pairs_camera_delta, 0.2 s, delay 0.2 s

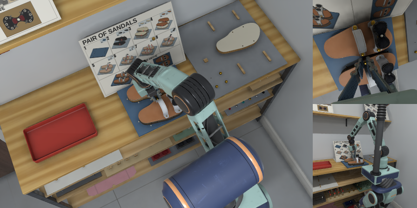R -3 -34 1495, 22 31 93, 87 -49 -4, 12. Base. Camera 1428, -5 -39 -92

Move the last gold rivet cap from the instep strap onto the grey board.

position x=+3 y=+0 z=+2 rotation rx=-3.5 ry=-6.4 rz=+3.0 grip=-6 | base forward=+0 left=+0 turn_left=+0.0
